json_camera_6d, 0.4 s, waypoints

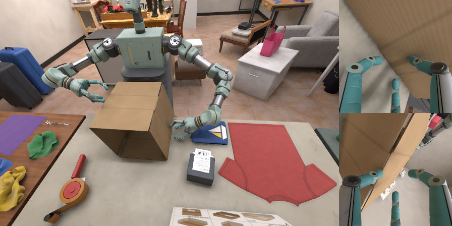R -343 -91 776, 93 34 17, 36 -62 -70, 63, tips 0 -39 146, 34 20 146, -34 20 146. L 32 103 913, -81 33 49, -58 -62 -53, 64, tips 0 40 147, 34 -20 147, -34 -19 147. Base. Camera 1561, -7 -70 -71
{"right": {"position": [-0.343, -0.091, 0.776], "rotation": [0.131, -0.713, 0.689, 0.355, -0.615, -0.704], "gripper": 0.063, "thumb": [0.000, -0.039, 0.146], "index": [0.034, 0.020, 0.146], "middle": [-0.034, 0.020, 0.146]}, "left": {"position": [0.032, 0.103, 0.913], "rotation": [-0.128, 0.713, -0.689, -0.578, -0.618, -0.532], "gripper": 0.064, "thumb": [0.000, 0.040, 0.147], "index": [0.034, -0.020, 0.147], "middle": [-0.034, -0.019, 0.147]}, "base": [0.000, 0.000, 0.000]}

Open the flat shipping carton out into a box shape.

{"right": {"position": [-0.313, -0.094, 0.767], "rotation": [0.136, -0.712, 0.689, 0.353, -0.616, -0.705], "gripper": 0.065, "thumb": [0.000, -0.041, 0.147], "index": [0.035, 0.020, 0.147], "middle": [-0.035, 0.020, 0.147]}, "left": {"position": [0.030, 0.103, 0.914], "rotation": [-0.130, 0.713, -0.689, -0.584, -0.617, -0.528], "gripper": 0.065, "thumb": [0.000, 0.043, 0.147], "index": [0.035, -0.020, 0.147], "middle": [-0.035, -0.020, 0.147]}, "base": [0.000, 0.000, 0.000]}
